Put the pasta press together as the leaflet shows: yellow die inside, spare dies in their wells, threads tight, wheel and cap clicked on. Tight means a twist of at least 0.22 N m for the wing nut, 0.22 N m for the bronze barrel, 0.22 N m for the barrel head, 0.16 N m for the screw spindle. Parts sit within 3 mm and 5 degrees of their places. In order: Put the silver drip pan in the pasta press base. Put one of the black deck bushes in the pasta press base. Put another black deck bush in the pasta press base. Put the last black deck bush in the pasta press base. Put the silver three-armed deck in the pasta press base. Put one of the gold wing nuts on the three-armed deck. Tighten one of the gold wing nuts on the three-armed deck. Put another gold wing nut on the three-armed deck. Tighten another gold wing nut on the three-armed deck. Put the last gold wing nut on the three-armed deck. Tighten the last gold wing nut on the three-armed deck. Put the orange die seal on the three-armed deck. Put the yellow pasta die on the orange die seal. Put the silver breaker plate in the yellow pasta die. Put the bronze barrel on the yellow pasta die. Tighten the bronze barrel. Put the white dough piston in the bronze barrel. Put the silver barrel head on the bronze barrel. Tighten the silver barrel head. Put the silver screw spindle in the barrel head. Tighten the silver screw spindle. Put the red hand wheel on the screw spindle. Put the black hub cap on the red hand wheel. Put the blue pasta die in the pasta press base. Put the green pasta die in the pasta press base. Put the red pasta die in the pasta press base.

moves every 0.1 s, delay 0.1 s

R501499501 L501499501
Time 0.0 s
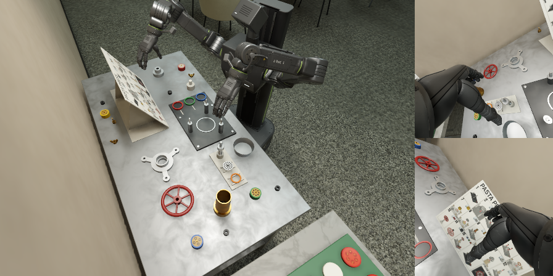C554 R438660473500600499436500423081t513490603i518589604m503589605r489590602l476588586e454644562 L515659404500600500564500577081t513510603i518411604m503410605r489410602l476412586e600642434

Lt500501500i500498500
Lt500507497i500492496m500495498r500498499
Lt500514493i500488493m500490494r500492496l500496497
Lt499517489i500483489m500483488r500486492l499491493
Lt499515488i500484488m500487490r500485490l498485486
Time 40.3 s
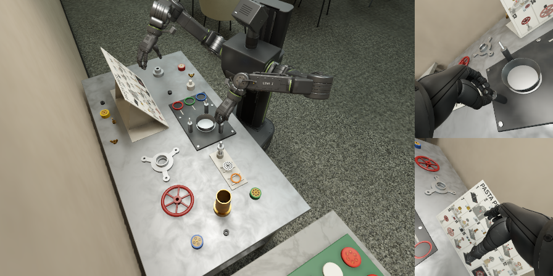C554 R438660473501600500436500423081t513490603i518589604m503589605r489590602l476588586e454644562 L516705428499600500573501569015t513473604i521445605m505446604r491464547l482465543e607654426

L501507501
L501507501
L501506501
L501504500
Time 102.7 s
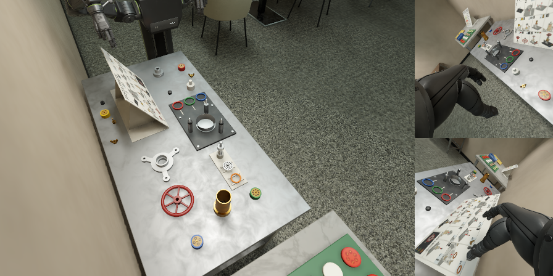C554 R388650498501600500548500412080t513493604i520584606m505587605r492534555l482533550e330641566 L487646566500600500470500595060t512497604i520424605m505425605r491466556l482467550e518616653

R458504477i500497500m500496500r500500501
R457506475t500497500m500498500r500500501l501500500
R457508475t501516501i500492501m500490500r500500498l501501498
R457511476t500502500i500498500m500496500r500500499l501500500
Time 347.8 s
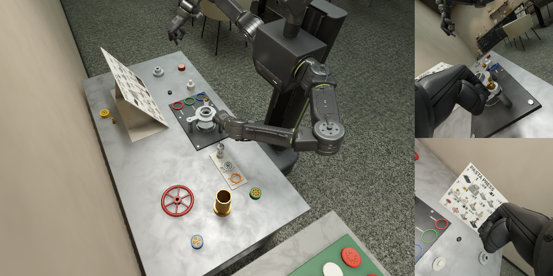C554 R465653499500600500412500452000t518537568i514541605m505537562r492534555l481532550e506628581 L516702421492594534546534418000t518463567i515462604m505464563r492466556l481468550e597654363

L501500500
hold
R496499500 L501495499
R489499500 L502486498
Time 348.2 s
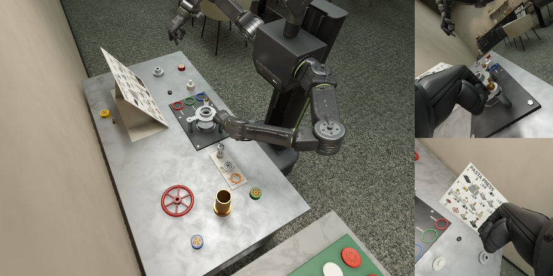C554 R465653499500600500412500452000t518537568i514541605m505537562r492534555l481532550e507628581 L516702421492594534546534418000t518463567i515460605m505464563r492466556l481468550e597654363

R478499500500501500500 L502475495499498500500
R468499499 L503466492498494499500e510480500
R460499499 L504462489496490498500
R454499499500501501500 L505463487494485496500
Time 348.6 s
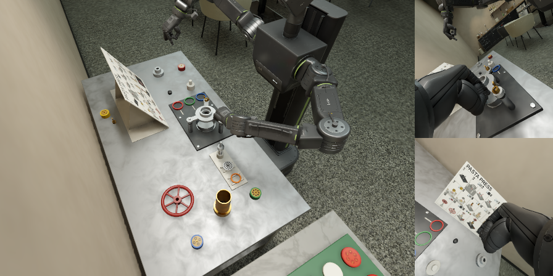C554 R456652499501600500412501452000t518537568i514541605m505537562r492534555l481532550e505627578 L517693418491594532551532420000t518463567i515460605m505464563r492466556l481468550e600649363

R450499499500502501500 L505467486493482495500
R448500499e487492478 L504471486493480495500
R447501499499502501500e487492475 L504474486493479495500
R446501500499502501500 L504476486493479495500
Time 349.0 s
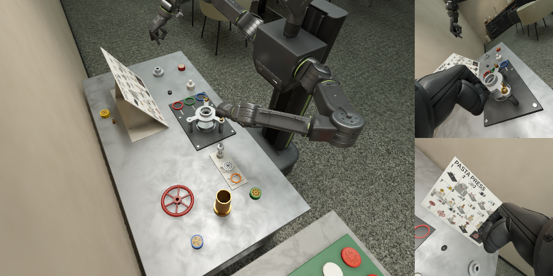C554 R442652499501600500411501453000t518537568i514541605m505537562r492534555l481532550e501625574 L518684414491597524565524428000t518463567i515460605m505464563r492466556l481468550e605643364

R447500501 L504478487492479494500
R447499501500502502500 L504478488492480494500e510475507
R448499501500502502500 L504479488492480494500e508474507
R447500499500502502500 L503478487493479495500e507475508
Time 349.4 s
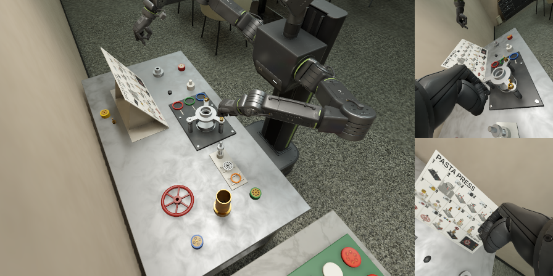C554 R425653499501600500411501455000t518537568i514541605m505537562r492534555l481532550e497624565 L519677409493599514581514443000t518463567i515460605m505464563r492466556l481468550e610636365

R450500499500502501500 L503478487493479495500
R454500499 L503477487494478495500
R461499499 L502476487495478496500
R470499499500501502500 L503476487496478496500
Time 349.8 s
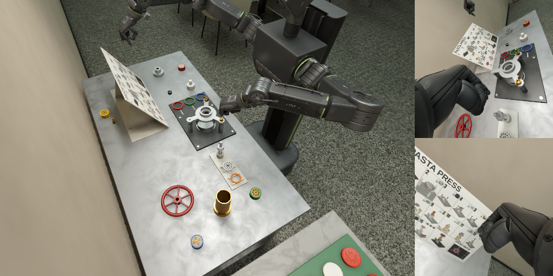C554 R407653499502600500410501457000t518537568i514541605m505537562r492534555l481532550e490625549 L520670404496600505594505466000t518463567i515460605m505464563r492466556l481468550e613627368

R479499499 L503475487496478497500
L502474487497478498500
R496499500500501501500 L502472488498477499500
L501472488499477499500e499487506
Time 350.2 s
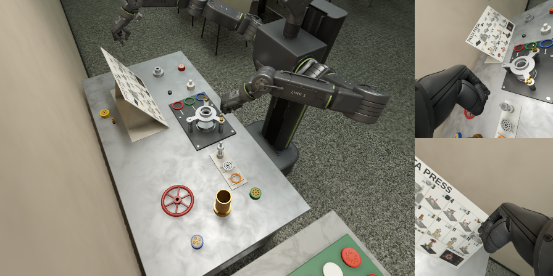C554 R402653499500600499410500457000t518537568i514541605m505537562r492534555l481532550e488626543 L520663400498600501599502486000t518463567i515460605m505464563r492466556l481468550e614623370

L501472489499477499500
R501500501 L501472489500478500500
L501473490500479500500
L502475491500481500500
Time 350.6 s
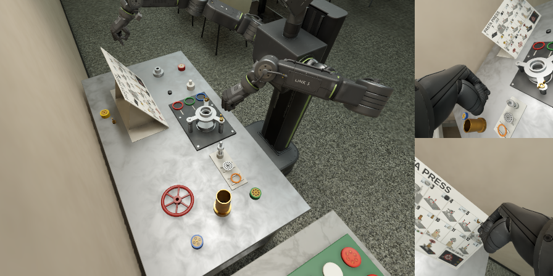C554 R402653499500600500409500458000t518537568i514541605m505537562r492534555l481532550e487626542 L520654397499600500599501511000t518463567i515460605m505464563r492466556l481468550e614618372

L502480493499484500500
L501484495499487500500
L501489497499491500500
hold
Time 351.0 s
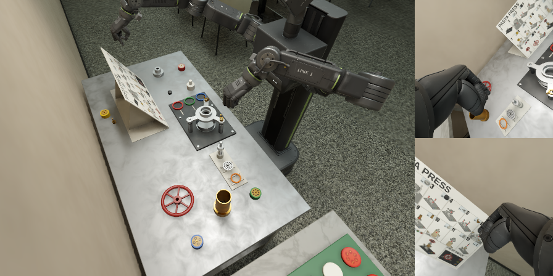C554 R402653499500600500409500458000t518537568i514541605m505537562r492534555l481532550e487626542 L520648394499600500596501528000t518463567i515460605m505464563r492466556l481468550e614614374

hold
L501499500500499500500
hold
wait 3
R502499500
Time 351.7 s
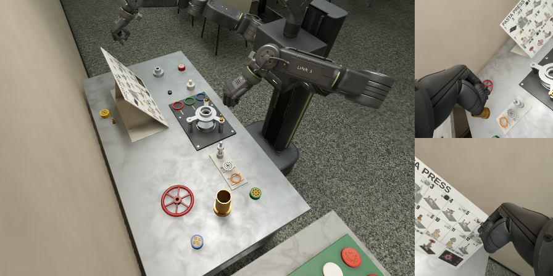C554 R402653499500600500409500458000t518537568i514541605m505537562r492534555l481532550e487626542 L520647394499600500595501531000t518463567i515460605m505464563r492466556l481468550e613613375

hold
hold
R502499500
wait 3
Rt499500507i499507502m500500504
Rt498493525i500523504m499503519
Rt496472535i501537502m499522536
Rt496457528i504536499m500544537
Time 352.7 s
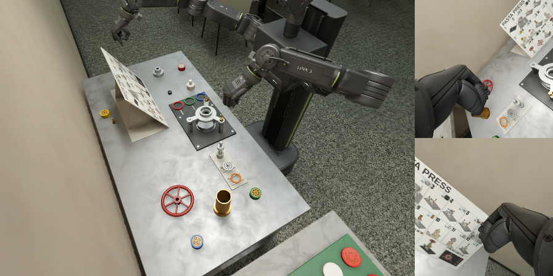C554 R402653499500600500409500458000t517537576i514548607m505536568r492534555l481532550e488626543 L520647394499600500595501531000t518463567i515460605m505464563r492466556l481468550e613613375

Rt497461513i503524497m501545523l501501500
Rt498475501i502515496
Rt499489498i503508497m501516500
hold
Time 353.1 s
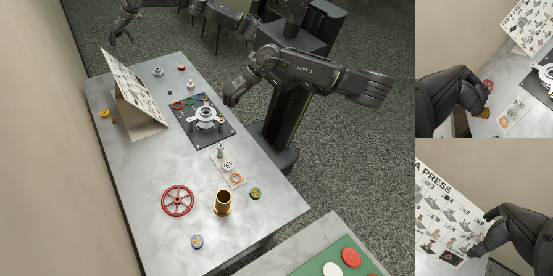C554 R402653499500600500409500458077t513494604i517583606m505582605r492534555l482533550e488626543 L520647394499600500595501531000t518463567i515460605m505464563r492466556l481468550e613613375

hold
hold
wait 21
B499499501
B498495504
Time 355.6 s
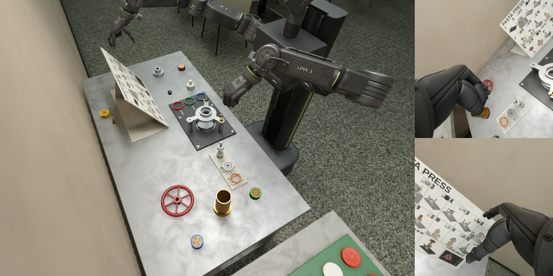C554 R402653499500600500409500458081t512489603i519585605m505589605r492534555l482533550e488626543 L520647394499600500595501531000t518463567i515460605m505464563r492466556l481468550e613613375

R502499501 B495488508
B492480513
B489473518
B487466523
